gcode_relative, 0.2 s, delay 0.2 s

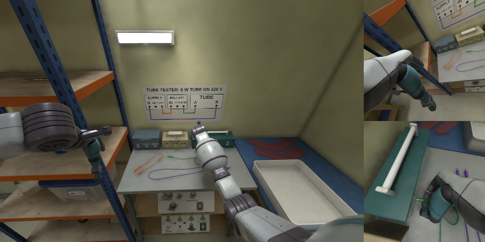R 793 -485 31, 50 16 -85, -44 -80 -41, 0, tips 24 42 133, 27 69 136, 9 55 83. L 593 93 362, 0 0 -100, -100 0 0, 119, tips 21 14 152, 30 -130 154, 6 -130 154. Base. Head -25 31. Camera 145 -38 743, 78 -36 -51, -42 -91 0

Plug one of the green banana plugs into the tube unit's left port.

T1 M100 (thumb) 0.8 1.2 -0.2
T1 M100 (index) 0.9 -1.0 -0.4
T1 M100 (middle) 0.0 0.0 -1.8
